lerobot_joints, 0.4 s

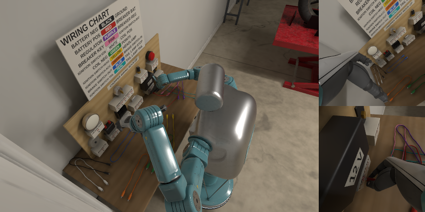R joints 71 38 -64 99 -137 91 -13, 617 -204 859, 58 43 -69, -8 -81 -58, 0, tips 12 39 124, 16 58 125, 7 45 63. L joints 33 124 32 107 125 -93 32, 327 342 1283, 0 0 -100, -100 0 0, 96, tips 15 12 123, 21 -106 124, 4 -106 125. Torso joints 231. Base. Camera 13 600 1927, 35 -52 -78, -87 -49 -6
{"right_j1.pos": 71.2, "right_j2.pos": 37.6, "right_j3.pos": -64.1, "right_j4.pos": 98.6, "right_j5.pos": -137.5, "right_j6.pos": 91.1, "right_j7.pos": -13.4, "right_grip.pos": 0, "right_thumb_x.pos": 12.1, "right_thumb_y.pos": 38.6, "right_thumb_z.pos": 123.9, "right_index_x.pos": 15.9, "right_index_y.pos": 58.0, "right_index_z.pos": 124.9, "right_middle_x.pos": 6.8, "right_middle_y.pos": 45.2, "right_middle_z.pos": 63.3, "left_j1.pos": 33.4, "left_j2.pos": 123.9, "left_j3.pos": 32.2, "left_j4.pos": 106.9, "left_j5.pos": 125.3, "left_j6.pos": -92.6, "left_j7.pos": 31.8, "left_grip.pos": 100, "left_thumb_x.pos": 15.1, "left_thumb_y.pos": 12.0, "left_thumb_z.pos": 123.1, "left_index_x.pos": 21.2, "left_index_y.pos": -105.6, "left_index_z.pos": 124.2, "left_middle_x.pos": 4.1, "left_middle_y.pos": -106.2, "left_middle_z.pos": 125.3, "t1.pos": 230.9, "forward.pos": 0.0, "left.pos": 0.0, "turn_left.pos": 0.0}

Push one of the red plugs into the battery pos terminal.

{"right_j1.pos": 71.6, "right_j2.pos": 37.1, "right_j3.pos": -63.9, "right_j4.pos": 97.0, "right_j5.pos": -137.9, "right_j6.pos": 90.2, "right_j7.pos": -13.9, "right_grip.pos": 0, "right_thumb_x.pos": 17.2, "right_thumb_y.pos": 60.5, "right_thumb_z.pos": 114.8, "right_index_x.pos": 19.8, "right_index_y.pos": 37.1, "right_index_z.pos": 115.5, "right_middle_x.pos": 6.8, "right_middle_y.pos": 45.2, "right_middle_z.pos": 63.2, "left_j1.pos": 33.1, "left_j2.pos": 124.0, "left_j3.pos": 32.2, "left_j4.pos": 106.8, "left_j5.pos": 125.2, "left_j6.pos": -92.4, "left_j7.pos": 31.7, "left_grip.pos": 100, "left_thumb_x.pos": 15.1, "left_thumb_y.pos": 12.0, "left_thumb_z.pos": 123.1, "left_index_x.pos": 21.2, "left_index_y.pos": -105.6, "left_index_z.pos": 124.2, "left_middle_x.pos": 4.1, "left_middle_y.pos": -106.2, "left_middle_z.pos": 125.3, "t1.pos": 230.9, "forward.pos": 0.0, "left.pos": -0.1, "turn_left.pos": 0.0}
